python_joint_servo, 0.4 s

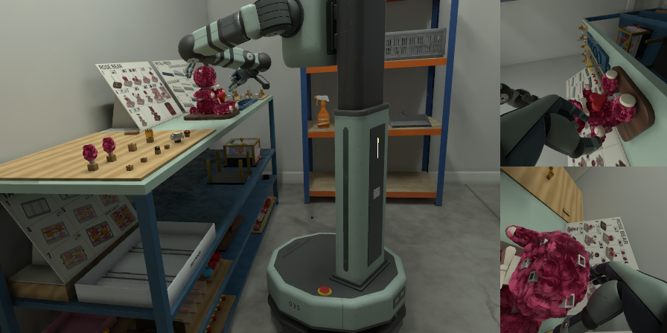R joints 99 -9 42 18 16 -56 -90, 691 14 967, 20 -4 -98, 22 98 0, 81, tips 12 -10 103, 18 89 104, 4 89 105, -11 90 102. L joints 77 24 73 127 -1 99 -129, 468 30 913, 64 45 -62, -70 67 -25, 18, tips 12 -18 104, 13 -61 106, 6 -36 63, -8 -34 56. Torso joints 708. Base. Camera -676 1108 1026, 67 -68 -28, -72 -69 -7
right.servo_j([1.723, -0.154, 0.735, 0.321, 0.282, -0.969, -1.574])
right.gripper.move(0.081)
right.move_thumb(0.012, -0.010, 0.103)
right.move_index(0.018, 0.089, 0.104)
right.move_middle(0.004, 0.089, 0.105)
right.move_ring(-0.011, 0.090, 0.102)
left.servo_j([1.352, 0.416, 1.279, 2.208, -0.010, 1.731, -2.243])
left.gripper.move(0.018)
left.move_thumb(0.012, -0.018, 0.104)
left.move_index(0.013, -0.061, 0.106)
left.move_middle(0.006, -0.036, 0.063)
left.move_ring(-0.008, -0.034, 0.056)
torso.move(0.708)
base.move(0.000, 0.000, 0.000)

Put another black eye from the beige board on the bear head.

right.servo_j([1.728, -0.155, 0.733, 0.319, 0.283, -0.974, -1.572])
right.move_thumb(0.013, -0.010, 0.103)
left.servo_j([1.301, 0.884, 1.413, 2.294, 0.135, 1.117, -2.282])
left.move_thumb(0.013, -0.018, 0.105)
left.move_middle(0.006, -0.036, 0.062)
left.move_ring(-0.008, -0.033, 0.055)
torso.move(0.705)
